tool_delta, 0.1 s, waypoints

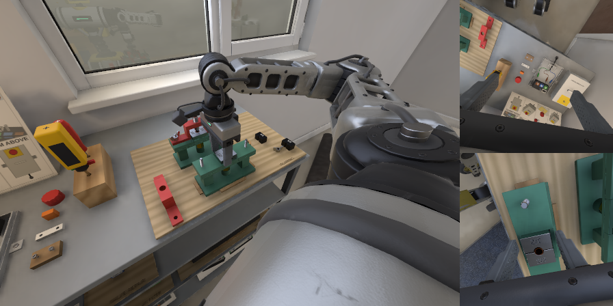R -25 314 326, 1 100 1, -54 0 84, 57. L -378 -77 44, 0 100 0, -67 0 -74, 110. Base. Head -48 44. Camera 428, 0 69 72, 100 0 0

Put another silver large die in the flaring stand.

R500500499500501499504 L500500500 B500500500 E501499
